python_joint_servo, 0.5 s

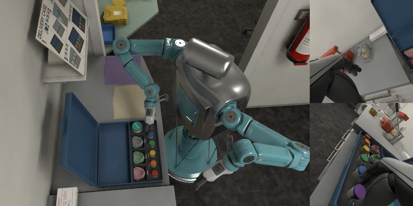R joints 103 33 -119 138 -145 53 -106, 339 -40 48, 0 -1 -100, 62 78 -1, 36, tips 15 21 124, 21 72 125, 4 72 125. L joints 66 113 -23 126 108 -78 25, 329 415 339, 0 0 -100, -100 0 0, 96, tips 15 12 123, 21 -106 124, 4 -106 125. Torso joints 299. Base. Camera 724 604 1454, -29 -46 -84, -88 48 4
right.servo_j([1.800, 0.577, -2.079, 2.407, -2.527, 0.929, -1.845])
right.gripper.move(0.036)
right.move_thumb(0.015, 0.021, 0.124)
right.move_index(0.021, 0.072, 0.125)
right.move_middle(0.004, 0.072, 0.125)
left.servo_j([1.157, 1.980, -0.401, 2.198, 1.887, -1.358, 0.436])
left.gripper.move(0.096)
left.move_thumb(0.015, 0.012, 0.123)
left.move_index(0.021, -0.106, 0.124)
left.move_middle(0.004, -0.106, 0.125)
torso.move(0.299)
base.move(0.000, 0.000, 0.000)

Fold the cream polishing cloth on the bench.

right.servo_j([1.959, 0.633, -2.037, 2.491, -2.360, 0.946, -1.835])
right.move_thumb(0.016, 0.021, 0.124)
left.servo_j([1.155, 1.980, -0.392, 2.196, 1.890, -1.363, 0.437])
torso.move(0.298)
